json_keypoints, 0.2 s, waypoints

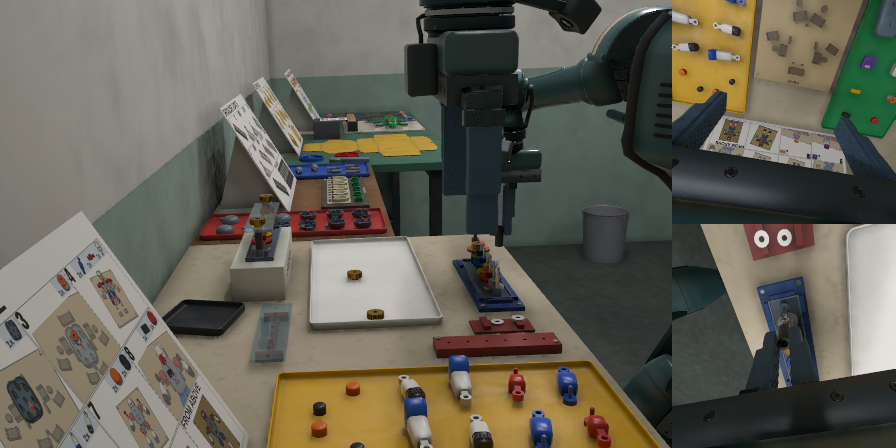R 283 -170 128, 0 0 -100, 100 3 0, 12. L 425 375 305, 0 0 -100, 0 100 0, 110. Base. Camera 514 903 429, 2 -97 -26, -100 -1 -4
{"right": {"points": [283.0, -170.1, 247.6, 267.5, -170.3, 127.6, 299.3, -169.4, 127.7]}, "left": {"points": [425.4, 375.4, 425.3, 425.4, 440.4, 305.3, 425.5, 310.4, 305.3]}, "base": [0.0, 0.0, 0.000]}

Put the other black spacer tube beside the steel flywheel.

{"right": {"points": [283.3, -169.8, 244.6, 273.3, -169.8, 124.6, 293.6, -169.2, 124.6]}, "left": {"points": [425.6, 375.5, 425.2, 425.6, 440.6, 305.2, 425.7, 310.6, 305.2]}, "base": [0.1, 0.0, 0.000]}
